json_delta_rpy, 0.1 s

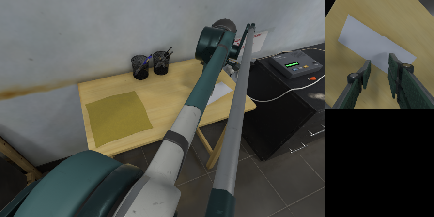R 16 -1272 809, 0 -20 -98, 3 98 -20, 40. Camera -26 -568 1422, 23 -61 -76, -92 -39 4

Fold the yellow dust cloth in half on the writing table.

{"arm": {"position": {"x": 10.9, "y": 16.7, "z": 4.4}, "rotation": {"roll": 0.6, "pitch": 0.3, "yaw": -1.7}}}
